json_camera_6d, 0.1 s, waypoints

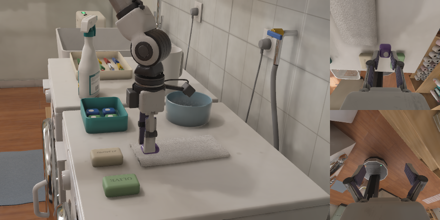R -282 282 201, -6 93 37, -47 30 -83, 96. L -41 72 930, -6 92 38, 31 38 -87, 30. Camera 502, 6 -93 -37
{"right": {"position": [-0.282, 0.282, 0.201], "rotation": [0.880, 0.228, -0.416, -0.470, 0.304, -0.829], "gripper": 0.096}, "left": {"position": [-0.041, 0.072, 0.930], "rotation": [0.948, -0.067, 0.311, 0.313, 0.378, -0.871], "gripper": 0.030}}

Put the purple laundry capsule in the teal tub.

{"right": {"position": [-0.281, 0.282, 0.201], "rotation": [0.881, 0.226, -0.416, -0.470, 0.304, -0.829], "gripper": 0.096}, "left": {"position": [-0.050, 0.042, 0.950], "rotation": [0.887, -0.118, 0.447, 0.453, 0.409, -0.792], "gripper": 0.029}}
